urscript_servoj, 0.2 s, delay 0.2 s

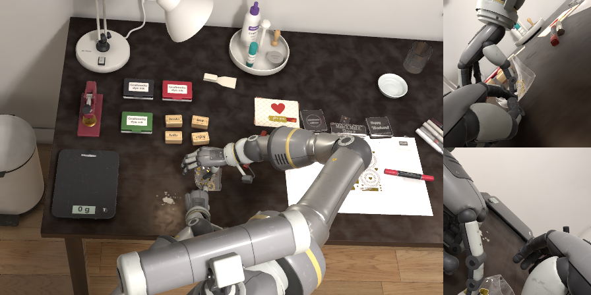R joints 92 84 -107 96 4 26 60, 562 -369 786, 28 28 -92, 64 65 40, 54, tips 13 6 105, 18 72 105, 3 73 105, -11 72 102, -23 71 93. L joints 64 -11 -89 80 -6 -54 59, 494 -322 749, 24 -25 -94, -65 68 -35, 0, tips 27 -65 80, 24 -92 102, 5 -33 54, -8 -32 50, -18 -32 46. Torso joints 167. Camera -20 426 2360, 31 -48 -82, -72 -68 12
servoj([1.5991, 1.4681, -1.8762, 1.6762, 0.0749, 0.4622, 1.0501]) # right
rq_move(85) # right
set_thumb([0.013, 0.006, 0.105]) # right
set_index([0.018, 0.072, 0.105]) # right
set_middle([0.003, 0.073, 0.105]) # right
set_ring([-0.011, 0.072, 0.102]) # right
set_little([-0.023, 0.071, 0.093]) # right
servoj([1.1246, -0.1871, -1.5513, 1.4045, -0.1125, -0.9349, 1.0332]) # left
rq_move(255) # left
set_thumb([0.027, -0.065, 0.080]) # left
set_index([0.024, -0.092, 0.102]) # left
set_middle([0.005, -0.033, 0.054]) # left
set_ring([-0.008, -0.032, 0.050]) # left
set_little([-0.018, -0.032, 0.046]) # left
set_torso([0.167])

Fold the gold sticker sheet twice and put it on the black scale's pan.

servoj([1.5822, 1.4581, -1.8707, 1.6687, 0.1109, 0.4666, 1.0114]) # right
rq_move(88) # right
set_thumb([0.012, 0.007, 0.105]) # right
set_middle([0.004, 0.072, 0.105]) # right
set_ring([-0.010, 0.072, 0.102]) # right
set_little([-0.023, 0.072, 0.093]) # right
servoj([1.1279, -0.1888, -1.5508, 1.4002, -0.1052, -0.9394, 1.0286]) # left
set_thumb([0.027, -0.066, 0.079]) # left
set_index([0.024, -0.087, 0.104]) # left
set_middle([0.004, -0.033, 0.054]) # left
set_ring([-0.008, -0.032, 0.049]) # left
set_little([-0.019, -0.031, 0.046]) # left
